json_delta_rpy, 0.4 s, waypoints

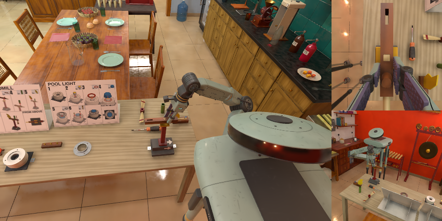R 510 203 285, 0 32 -95, 100 -1 0, 23. Base. Camera -105 362 1020, 67 -15 -73, -15 -99 7

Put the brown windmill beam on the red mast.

{"arm": {"position": {"x": 0.0, "y": 0.0, "z": -7.0}, "rotation": {"roll": 0.1, "pitch": 0.0, "yaw": 0.0}, "grip": 0.00}, "base": {"forward": -0.1, "left": 0.2, "turn_left": 0.0}}
